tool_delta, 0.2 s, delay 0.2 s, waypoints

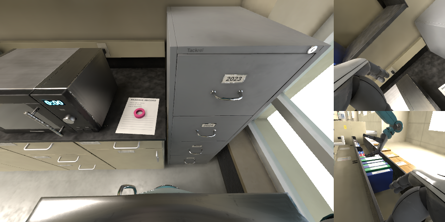R 22 -82 365, -46 45 77, -72 -69 -3, 96, tips 15 -12 123, 21 106 124, 4 106 125. L -369 -119 339, 0 100 0, 1 0 -100, 96, tips 15 12 123, 21 -106 124, 4 -106 125. Camera 1450, 0 78 63, 100 0 0

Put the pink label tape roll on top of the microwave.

R566439500533545537500t500500500i500500500m500500500 L500500500
